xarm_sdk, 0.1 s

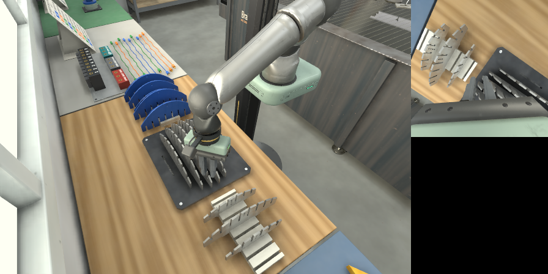R 353 -549 143, 15 -7 -99, -77 -64 -8, 16. Base. Camera 662 -721 674, -59 32 -74, 49 87 -2
arm.set_servo_cartesian([352.8, -548.6, 143.4, -175.6, -8.6, -51.0])
arm.set_gripper_position(121)
base.move(0.0, 0.0, 0.0)

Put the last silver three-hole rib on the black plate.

arm.set_servo_cartesian([397.7, -536.5, 139.9, -176.5, -5.2, -64.4])
